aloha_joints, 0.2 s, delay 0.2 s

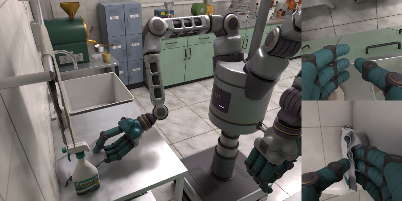R joints 2 82 19 91 15 -66 137, 936 63 950, 93 0 -38, -38 -1 -93, 2, tips 0 -17 231, 37 10 234, 0 14 234, -37 10 233. L joints 57 23 16 125 -51 27 -7, 397 542 1005, 0 0 -100, -99 17 0, 10, tips 0 21 232, 37 -17 235, 0 -17 234, -37 -18 234. Torso joints 258. Camera 1034 856 1695, -36 -78 -52, -91 42 0
[0.989, 0.404, 0.279, 2.187, -0.892, 0.476, -0.129, 0.05, 0.000, 0.021, 0.232, 0.037, -0.017, 0.235, 0.000, -0.017, 0.234, -0.037, -0.018, 0.234, 0.038, 1.435, 0.326, 1.580, 0.263, -1.146, 2.385, 0.01, 0.000, -0.017, 0.231, 0.037, 0.010, 0.234, 0.000, 0.014, 0.234, -0.037, 0.010, 0.233, 0.258]

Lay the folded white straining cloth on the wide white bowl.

[0.989, 0.404, 0.279, 2.187, -0.892, 0.477, -0.130, 0.05, 0.000, 0.020, 0.232, 0.037, -0.018, 0.235, 0.000, -0.017, 0.234, -0.037, -0.018, 0.234, 0.040, 1.443, 0.324, 1.575, 0.258, -1.147, 2.387, 0.00, 0.000, -0.014, 0.230, 0.037, 0.010, 0.234, 0.000, 0.011, 0.233, -0.037, 0.010, 0.233, 0.258]
